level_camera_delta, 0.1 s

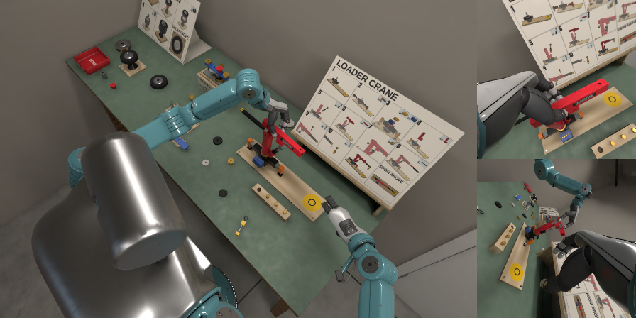R 283 847 323, 12 84 53, -46 -42 78, 60, tips 15 9 124, 24 84 125, 6 84 125. L 131 802 602, 9 92 -39, -72 -21 -66, 15, tips 16 -31 124, 24 -61 125, 7 -61 125. Base. Camera 1043, 0 85 52, 100 0 0

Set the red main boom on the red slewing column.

R500500500500500500499t500500500i500500500m500500500 L500500500500500500485t501486496i499507498m500506498 B500500500
